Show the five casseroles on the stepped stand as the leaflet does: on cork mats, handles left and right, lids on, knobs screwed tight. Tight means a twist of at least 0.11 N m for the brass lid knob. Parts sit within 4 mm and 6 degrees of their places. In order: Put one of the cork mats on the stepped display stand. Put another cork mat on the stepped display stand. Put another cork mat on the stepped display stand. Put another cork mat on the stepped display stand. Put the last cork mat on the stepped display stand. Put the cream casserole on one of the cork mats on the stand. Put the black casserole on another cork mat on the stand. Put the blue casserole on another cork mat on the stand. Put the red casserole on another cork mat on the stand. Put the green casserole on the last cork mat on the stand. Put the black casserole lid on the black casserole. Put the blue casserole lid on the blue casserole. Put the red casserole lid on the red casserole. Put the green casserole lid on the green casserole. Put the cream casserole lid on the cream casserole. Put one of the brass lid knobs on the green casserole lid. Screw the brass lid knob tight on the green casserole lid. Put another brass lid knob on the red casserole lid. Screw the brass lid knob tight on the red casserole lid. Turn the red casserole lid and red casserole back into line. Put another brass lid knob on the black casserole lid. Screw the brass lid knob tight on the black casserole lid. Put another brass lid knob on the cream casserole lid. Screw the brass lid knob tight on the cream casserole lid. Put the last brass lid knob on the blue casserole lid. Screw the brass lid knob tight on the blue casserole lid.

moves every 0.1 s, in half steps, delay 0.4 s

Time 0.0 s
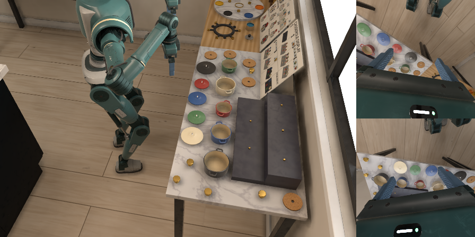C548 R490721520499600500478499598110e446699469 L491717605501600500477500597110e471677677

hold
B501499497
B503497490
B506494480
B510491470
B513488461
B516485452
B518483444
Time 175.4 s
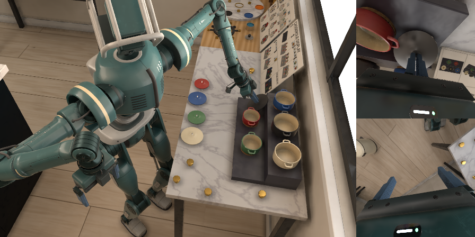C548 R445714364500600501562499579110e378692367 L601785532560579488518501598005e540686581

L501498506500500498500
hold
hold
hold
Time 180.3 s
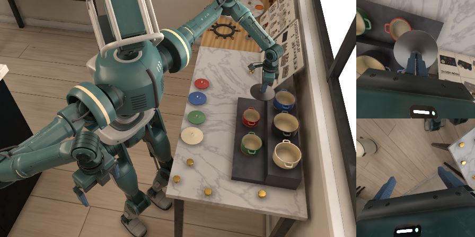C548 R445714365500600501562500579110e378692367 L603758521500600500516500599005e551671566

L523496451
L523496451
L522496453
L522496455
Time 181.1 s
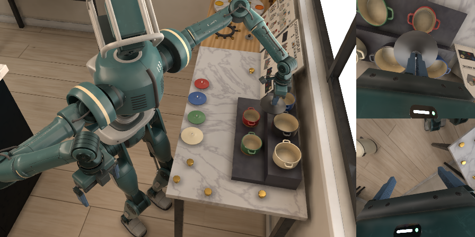C548 R445714364500600501562499579110e378692367 L612758500500600500516500599005e562669546

L523500461
L518500467
L517498474
L516500480
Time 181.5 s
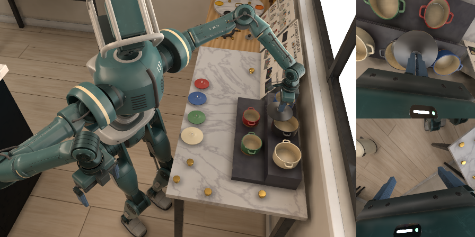C548 R445714364500600501562499579110e378692367 L617759490500600500516500599005e566670535

L511504486
L508506489
L503504496
L500502500
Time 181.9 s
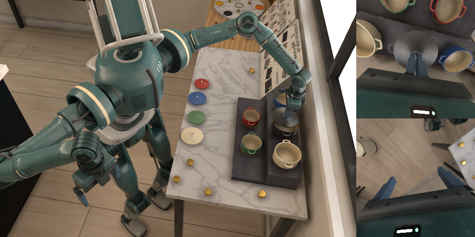C548 R445714364500600501562499579110e378692367 L622759482500600500516500599005e568673526

L500500502
hold
L498498500
hold
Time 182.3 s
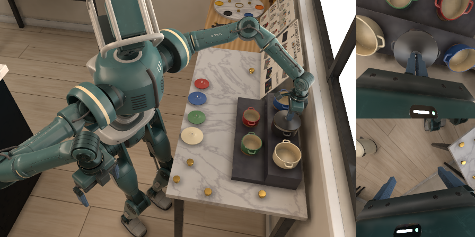C548 R445714364500600501562499579110e378692367 L624761480500600499516500599005e569675523

hold
hold
L500500502
L500502502500500498500
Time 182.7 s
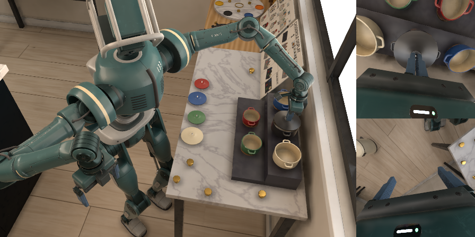C548 R445714364500600501562499579110e378692367 L624761480500600499516500599005e569675523

L500506502
L500506500498500498500
L498508500
L498506500
L500504500
L500502498
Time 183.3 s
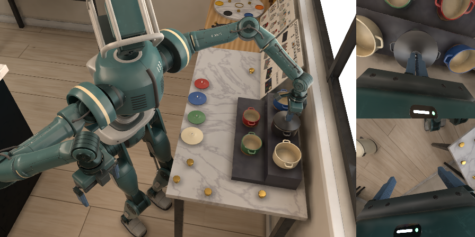C548 R445714364500600501562499579110e378692367 L624762480501600499516500599005e569676524

hold
hold
hold
L500504500
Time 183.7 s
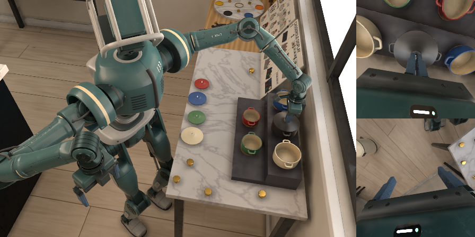C548 R445714364500600501562499579110e378692367 L624764480502600499516501599005e569676524

L500506498
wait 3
L500506500500500500519
L500502500
L502500502
L501498504
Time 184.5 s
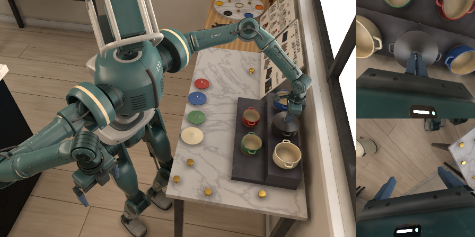C548 R445714365500600501562499579110e378692367 L624764480502600499516501599005e570677523

hold
L500494500
L500490500500500502500
L500486500
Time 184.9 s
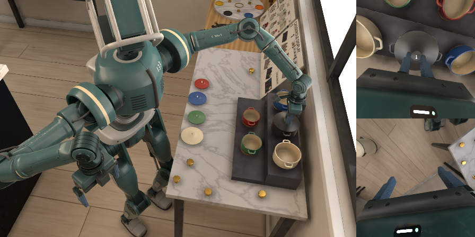C548 R445714364500600501562499579110e378692367 L624764480502600499516501599024e570677523

L500484500
L498486498
L498492500
hold
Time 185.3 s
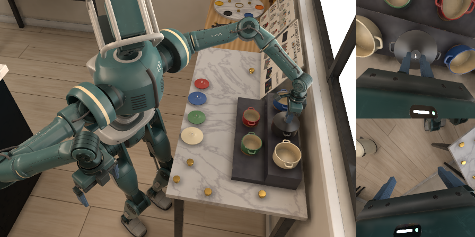C548 R445714364500600501562499579110e378692367 L624763481501600499516501599024e569676524

hold
hold
L499490506502504500540
L500484512502510500540
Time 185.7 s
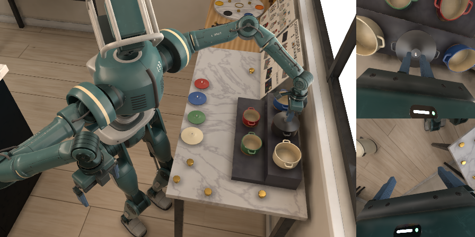C548 R445714364500600501562499579110e378692367 L623760480501600499516501599024e569675524

L501486516500518500540
L501492520500524502540
L502496527500528502540
L503498531500534500540
L501500533500536500540
